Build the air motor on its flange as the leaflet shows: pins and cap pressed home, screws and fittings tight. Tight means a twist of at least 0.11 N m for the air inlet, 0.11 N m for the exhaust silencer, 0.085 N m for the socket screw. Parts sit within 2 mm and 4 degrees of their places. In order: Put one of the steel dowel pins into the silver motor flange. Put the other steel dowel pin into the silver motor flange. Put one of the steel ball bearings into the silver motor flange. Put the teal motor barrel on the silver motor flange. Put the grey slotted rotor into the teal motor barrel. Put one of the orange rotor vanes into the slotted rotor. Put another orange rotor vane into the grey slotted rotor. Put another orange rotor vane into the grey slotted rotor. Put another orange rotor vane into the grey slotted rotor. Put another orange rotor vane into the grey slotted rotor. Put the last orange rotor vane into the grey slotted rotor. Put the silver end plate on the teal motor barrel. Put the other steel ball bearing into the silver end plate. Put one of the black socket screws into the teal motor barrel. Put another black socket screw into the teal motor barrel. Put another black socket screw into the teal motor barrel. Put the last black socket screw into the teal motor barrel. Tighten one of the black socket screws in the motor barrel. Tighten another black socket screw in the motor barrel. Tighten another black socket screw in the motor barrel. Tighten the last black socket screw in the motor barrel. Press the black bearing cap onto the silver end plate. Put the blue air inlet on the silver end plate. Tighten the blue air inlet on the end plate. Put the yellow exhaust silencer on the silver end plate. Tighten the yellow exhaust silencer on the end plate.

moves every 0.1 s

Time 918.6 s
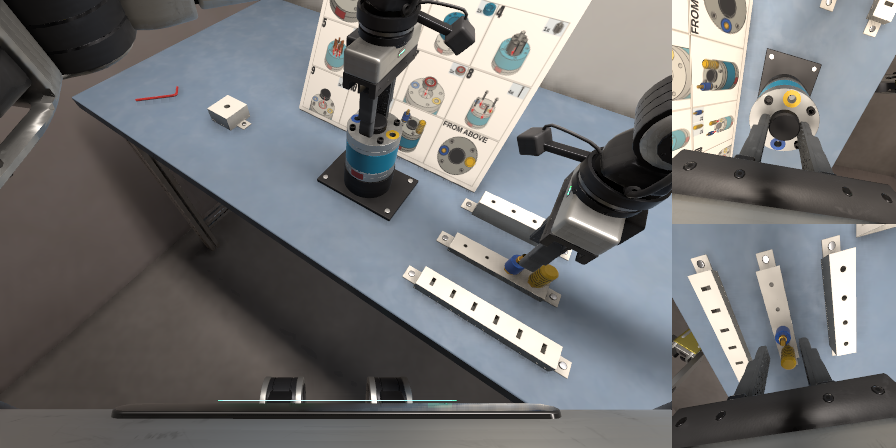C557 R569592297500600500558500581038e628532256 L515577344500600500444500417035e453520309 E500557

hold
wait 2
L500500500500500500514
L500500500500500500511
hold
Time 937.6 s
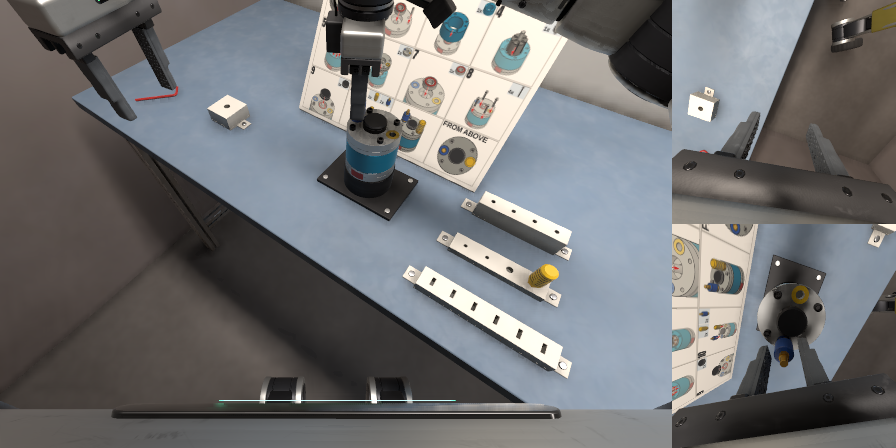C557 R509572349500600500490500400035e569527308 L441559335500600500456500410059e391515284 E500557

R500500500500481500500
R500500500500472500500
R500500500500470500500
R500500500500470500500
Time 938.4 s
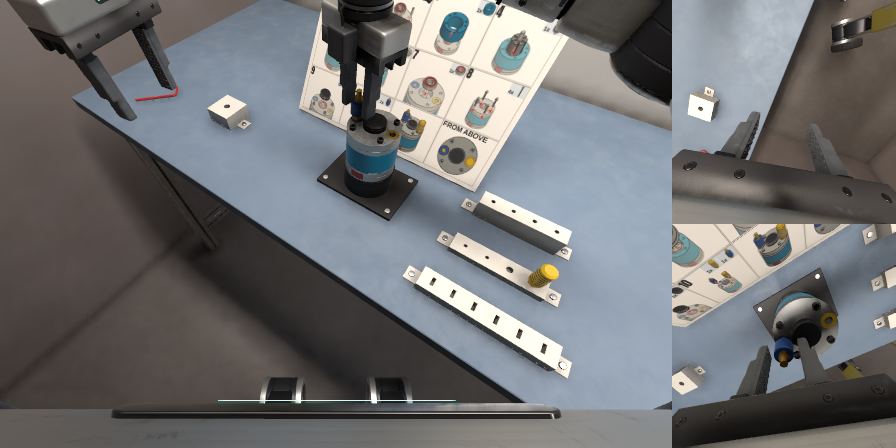C557 R509572349500600499567500426035e568527308 L441559335500600500457500410059e391515284 E500557

R500500500500470501500
R500500500500470501500
R501500500501469500500
R501500500501469500500
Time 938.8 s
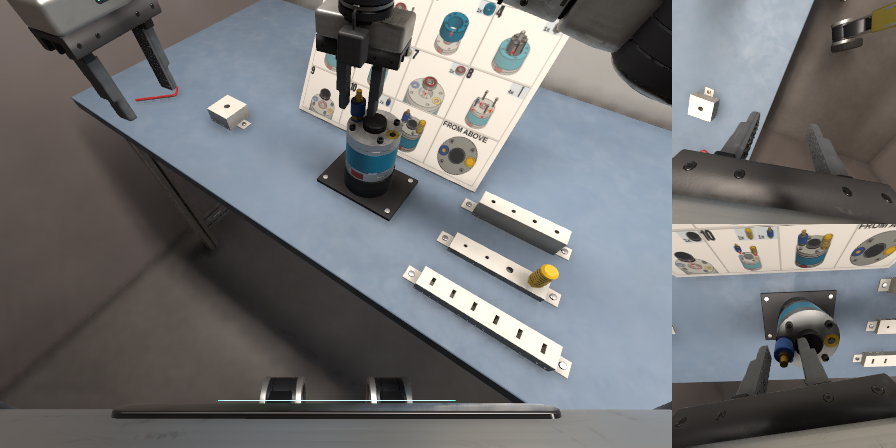C557 R509572349499600500593500464035e569526308 L441559335500600500457500410059e391515284 E500557

R500499501500470500500
R500500501500470500500
R500500500500470500500
R500500499500470500500
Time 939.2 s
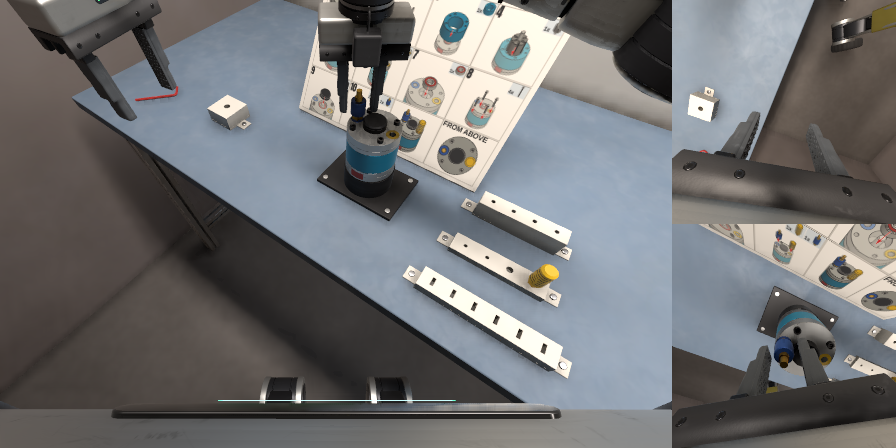C557 R509572349500600500600501509035e569526308 L441559335500600500457500410059e391515284 E500557

R500500500500469500500
R500500500500469500500
R500500500500470500500
R500500499500470500500
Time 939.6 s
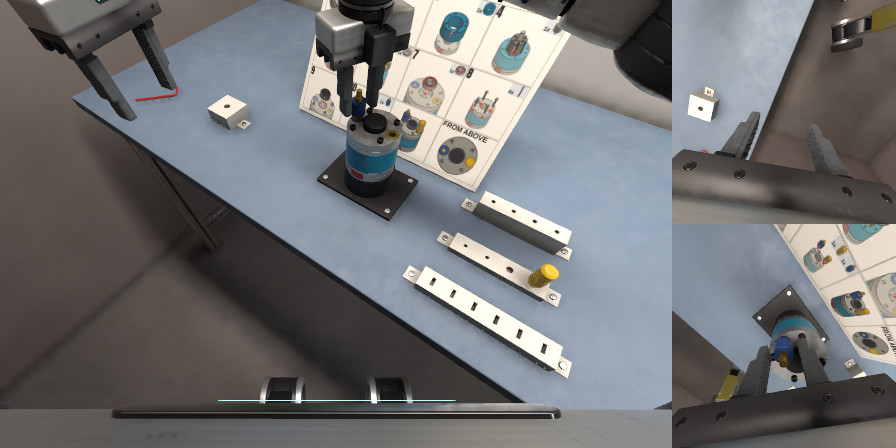C557 R509572349500600499585500553035e569526308 L441559335500600500456500410059e391515284 E500557

R500500499500469500500
R500500500500469500500
R500500501500470500500
R500500500500470500500
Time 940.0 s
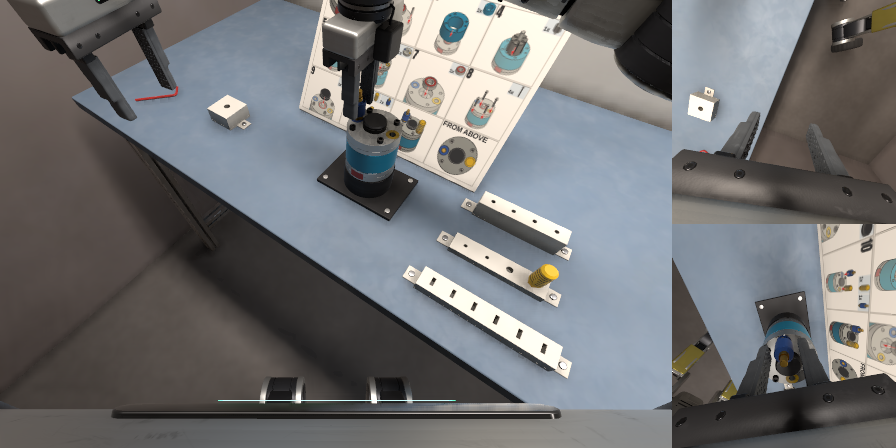C557 R509572349500600500552500585035e568526308 L441559335500600500456500410059e391515284 E500557

R500500500500470501500
R500500500500470501500
R500500500500477500500
R500500500500489500500
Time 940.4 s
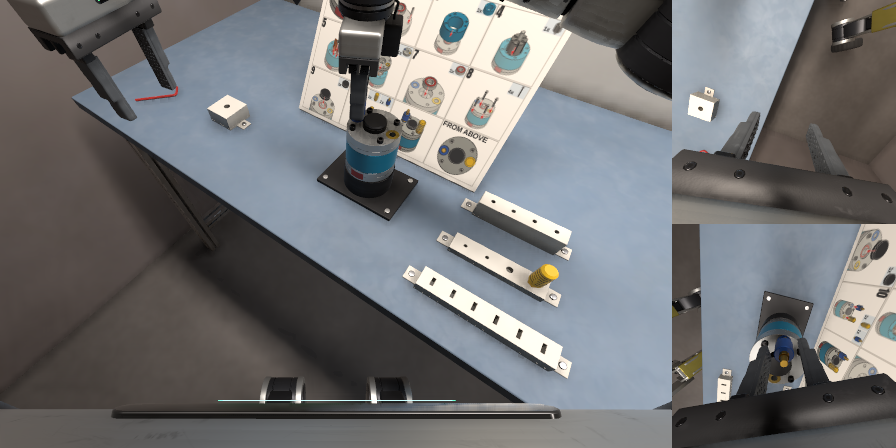C557 R509572349500600500513501599035e569526308 L441559335500600500456500410059e391515284 E500557

R500500500500497500500
hold
hold
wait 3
R500500500500500500495
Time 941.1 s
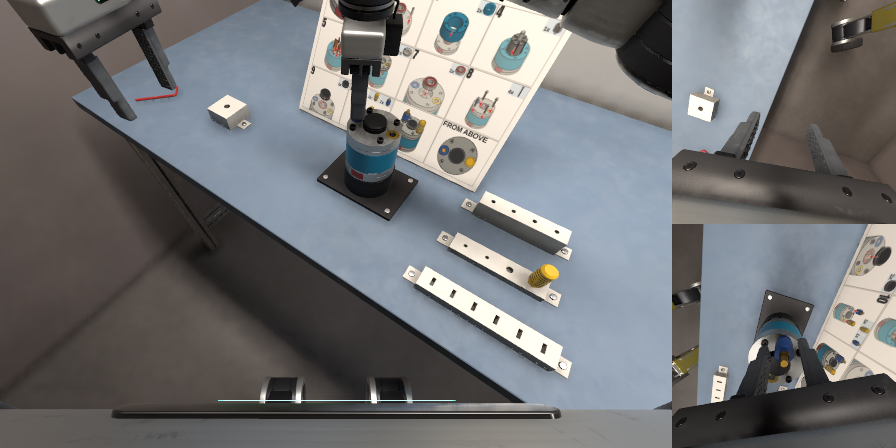C557 R509572349500600500510501600035e569526308 L441559335500600500457500410059e391515284 E500557

hold
hold
R500500500500500500495
hold
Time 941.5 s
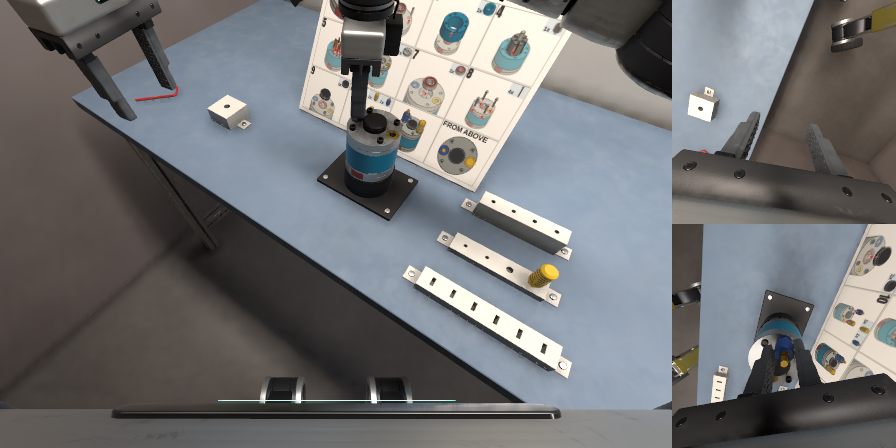C557 R509572349500600500510501600025e569526308 L441559335500600500456500410059e391515284 E500557

R500500500500500500495
hold
R500500500500500500495
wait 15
R500500500500509500500
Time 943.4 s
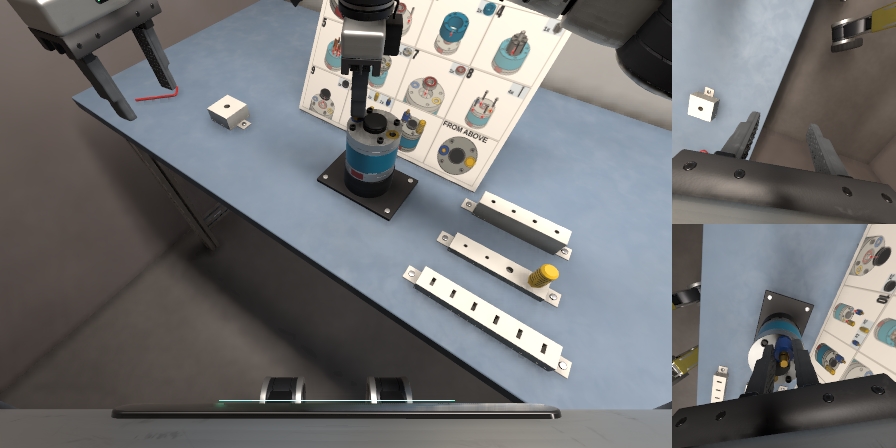C557 R509572349500600500511500599022e569526308 L441559335500600500457500410059e391515284 E500557

R500500500500525500500
R500500500500536500500
R500500500500539500500
R500500500500539500500
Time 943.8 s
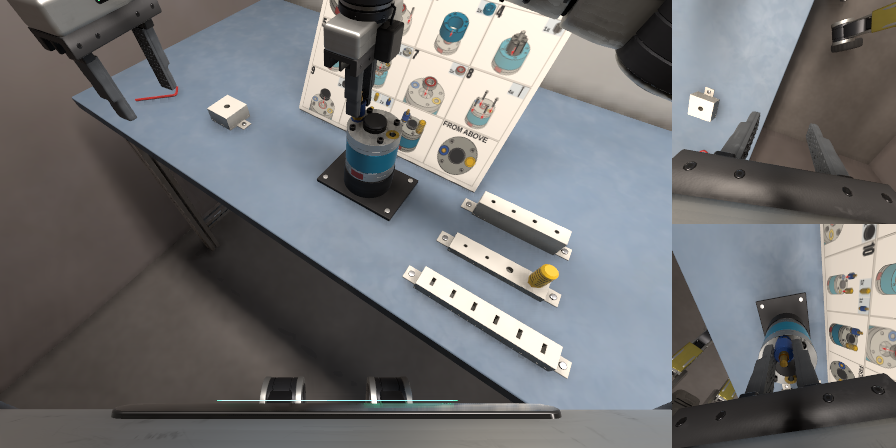C557 R509572349499600500560501580022e569526308 L441559335500600500456500410059e391515284 E500557

R500500500499539500500
R500500500499539500500
R500500500500539500500
R500500500500540500500
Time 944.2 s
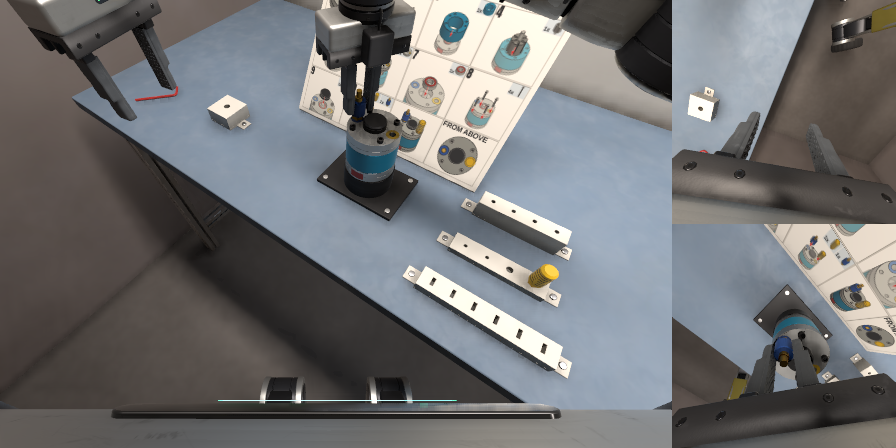C557 R509572349499600500595501533022e569526308 L441559335500600500456500410059e391515284 E500557

R500500500500540500500
R500500500500539500500
R500500500499539500500
R500500500499539500500
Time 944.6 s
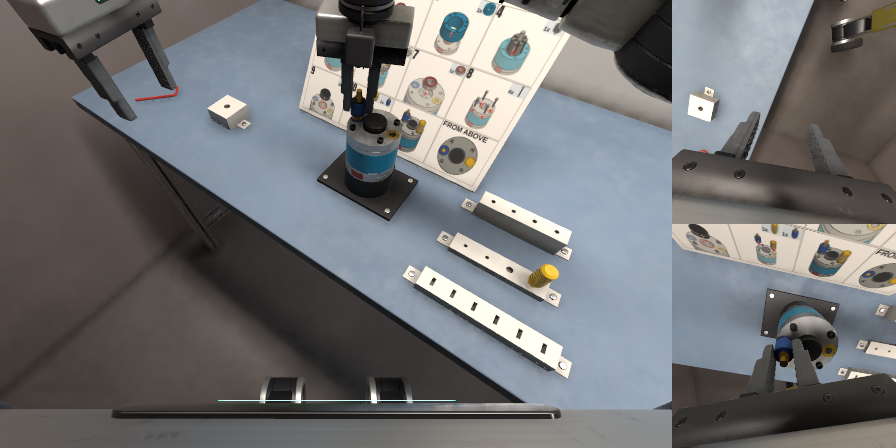C557 R509572349499600500596501473022e569526308 L441559335500600500457500410059e391515284 E500557

R500500500500539500500
R500500500500540499500
R500500500500540500500
R500500500500539500500
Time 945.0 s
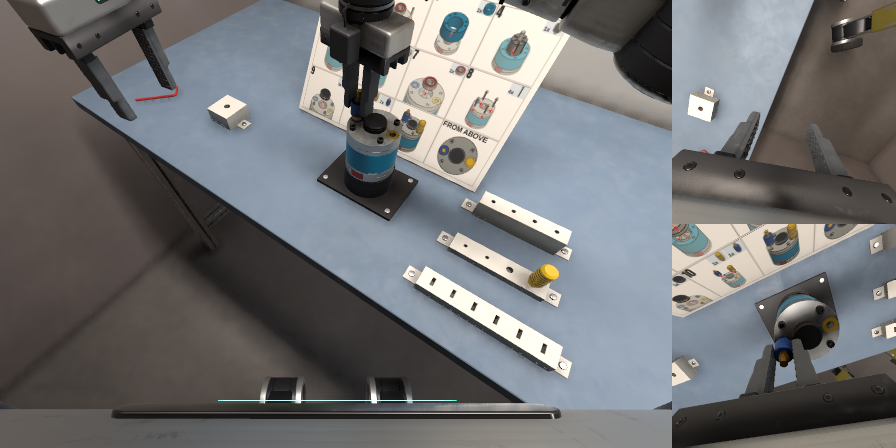C557 R509572349499600500564501424022e569526308 L441559335500600500457500410059e391515284 E500557

R500500500499539500500
R500500500500539500500
R500500500500539500500
R500500500499540500500
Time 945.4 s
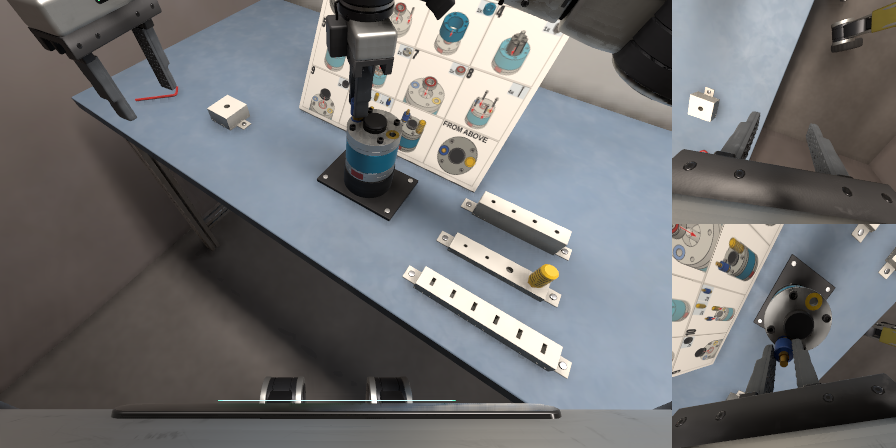C557 R509572349499600500511500401022e569527308 L441559335500600500457500410059e391515284 E500557

R500500500499531500500
R500500500500514500500
hold
hold
R500500500500500500515
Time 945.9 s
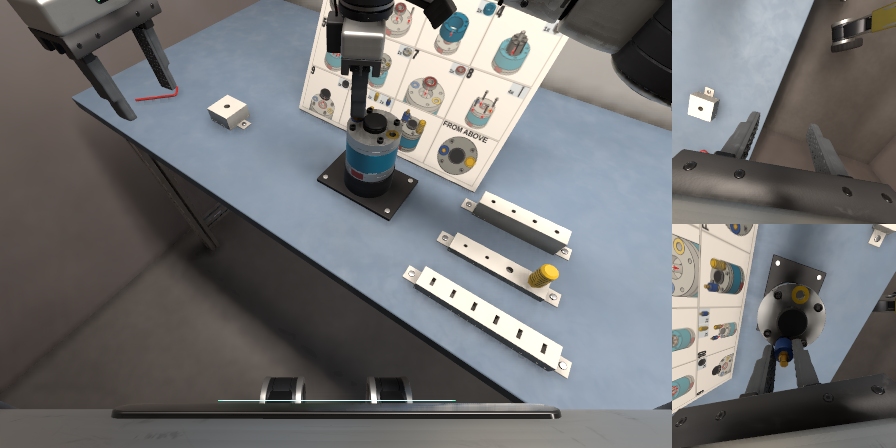C557 R509572349499600500490500400022e569527308 L441559335500600500457500410059e391515284 E500557

R500500500500500500513
hold
hold
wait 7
R500500500500493500500
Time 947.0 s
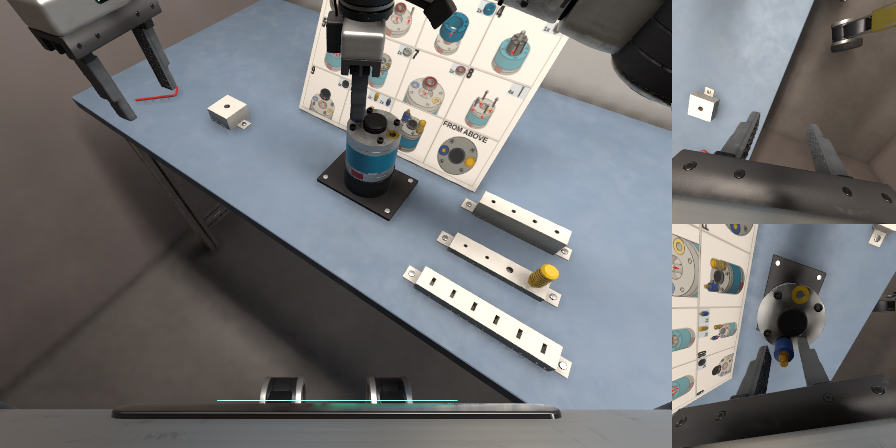C557 R509572349499600500490500400035e569527308 L441559335500600500456500410059e391515284 E500557

R500500500500481500500
R500500500500472500500
R500500500500470500500
R500500500500470500500
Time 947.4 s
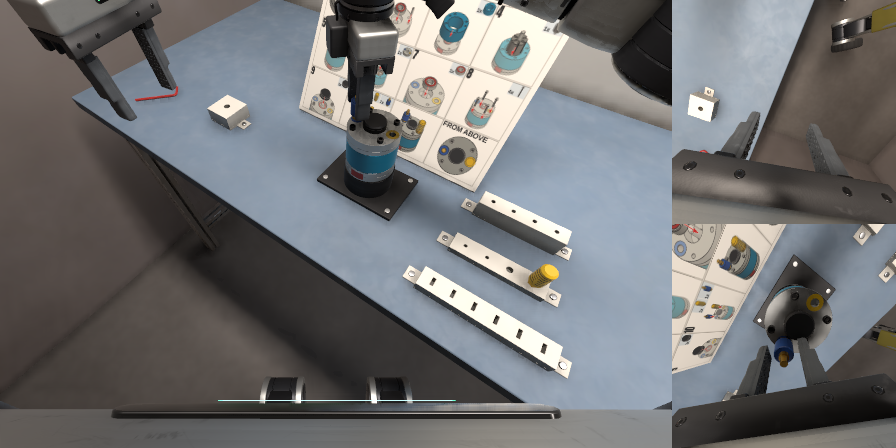C557 R509572349499600500526500404035e569527308 L441559335500600500457500410059e391515284 E500557

R500500500500469500500
R500500500500469500500
R500500500500470500500
R500500500500470501500
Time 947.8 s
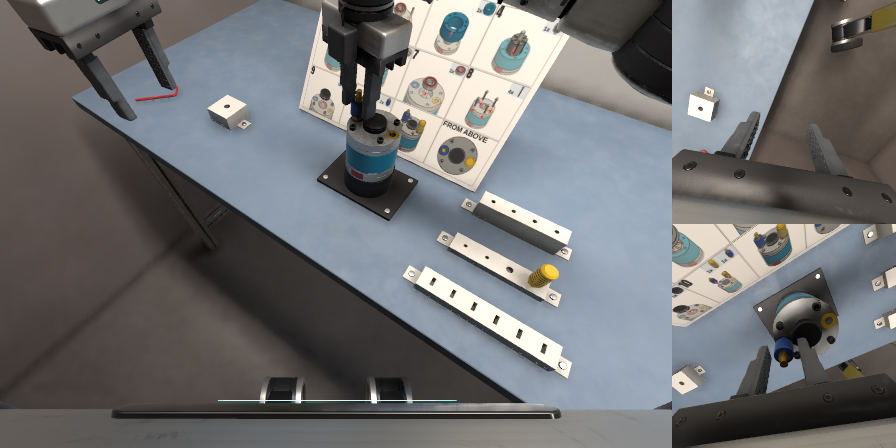C557 R509572349499600499567500426035e569526308 L441559335500600500456500410059e391515284 E500557

R500500500500470501500
R500500500500470500500
R500500500501469500500
R500500500501469500500
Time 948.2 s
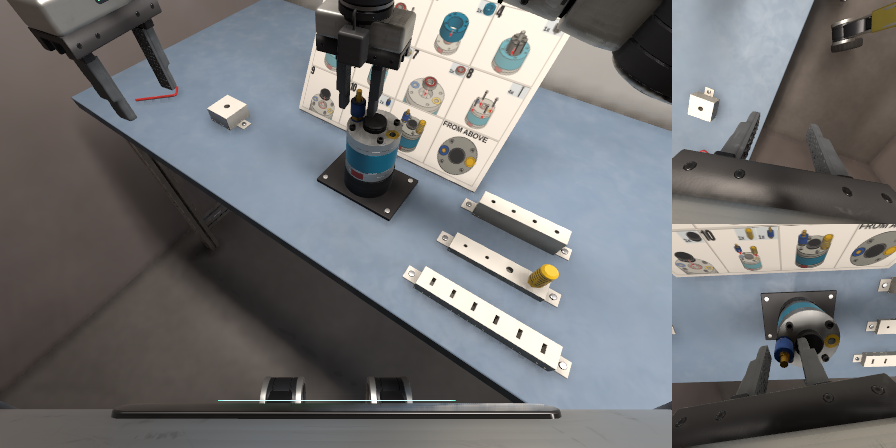C557 R509572349499600499593501464035e569526308 L441559335500600500457500410059e391515284 E500557

R500500500500470500500
R500500500500470500500
R500500500500470500500
R500500500500469500500
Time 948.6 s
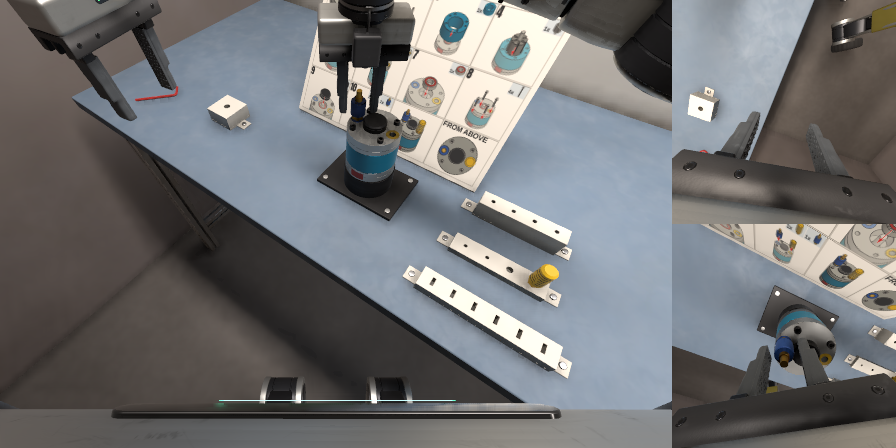C557 R509572349499600499600501509035e569526308 L441559335500600500456500410059e391515284 E500557

R500500500500469500500
R500500500500470500500
R500500500500470500500
R500500499500470500500
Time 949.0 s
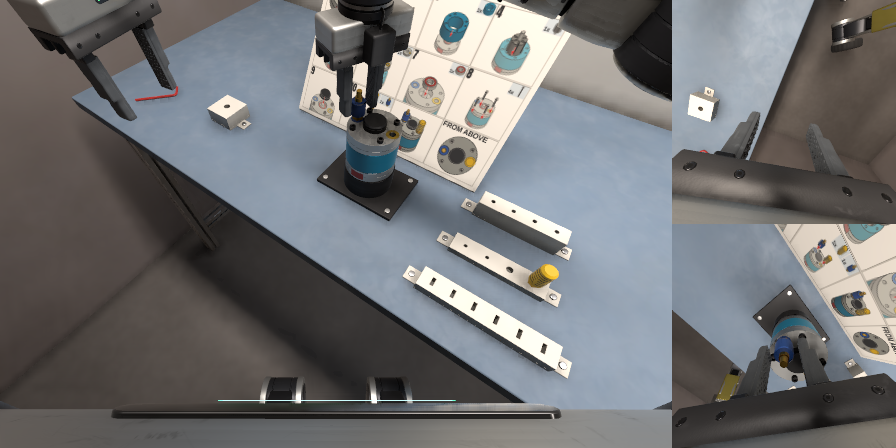C557 R509572349500600499585501553035e568526308 L441559335500600500456500410059e391515284 E500557

R500500499500470500500
R501500500500469500500
R500500501500469500500
R500500501500470500500
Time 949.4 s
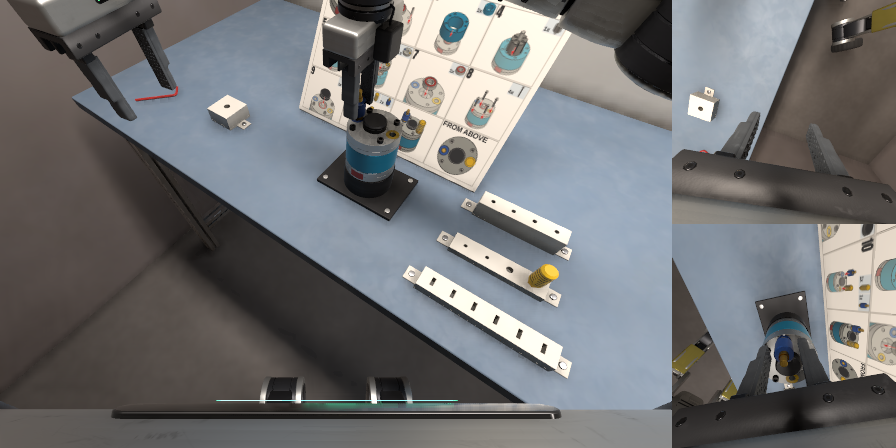C557 R509572349500600499552501586035e568525308 L441559335500600500456500410059e391515284 E500557

R500500500500470500500
R500500500500470501500
R500500500500476501500
R500500499500489500500
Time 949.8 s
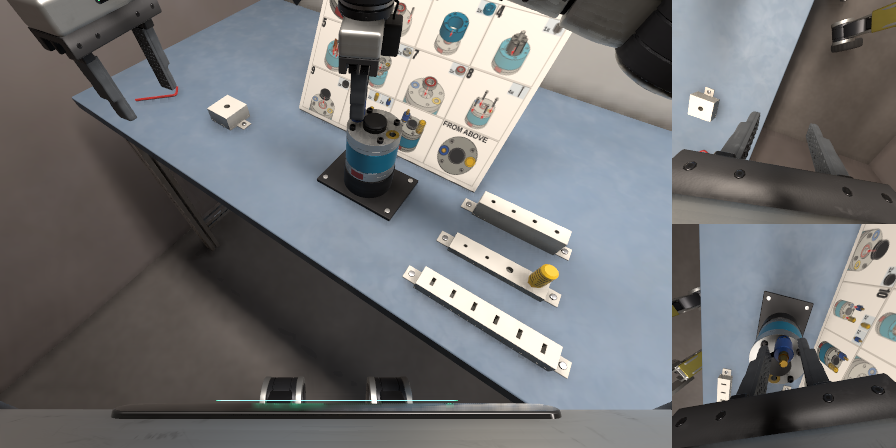C557 R509572349500600499512501599035e569525308 L441559335500600500456500410059e391515284 E500557

hold
R500500500500500500500
hold
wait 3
R500500500500500500495
